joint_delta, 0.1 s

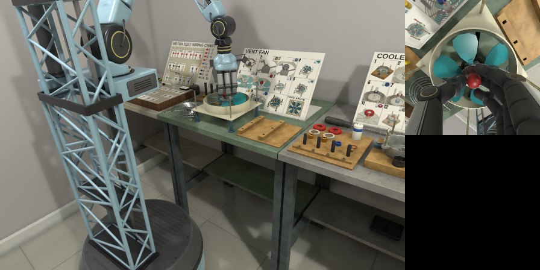R joints -10 37 -49 133 55 34 53, 453 -244 929, 0 0 -100, -72 -70 0, 26, tips 0 -23 175, 30 13 175, 0 26 178, -30 13 175. Torso joints 555. Camera -541 -924 1322, 68 58 -45, 61 -79 -8

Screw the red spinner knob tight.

R460534446501549539712485t500513495i500500500m500485496r500499500
